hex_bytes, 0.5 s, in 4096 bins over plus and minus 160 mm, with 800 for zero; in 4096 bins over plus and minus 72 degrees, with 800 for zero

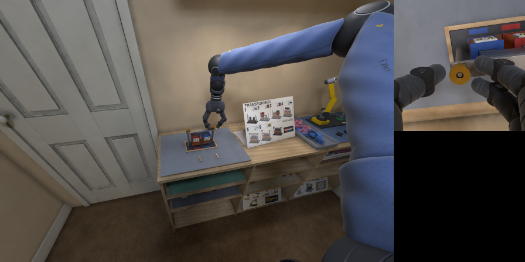R 104 464 692, -1 100 0, -100 -1 -2, 33, tips 0 -29 176, 15 27 178, -15 27 178. Camera 627, 0 59 81, 100 0 0

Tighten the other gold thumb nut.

7EF7D18247FF805800CA880081E8008007D98008007E67FF
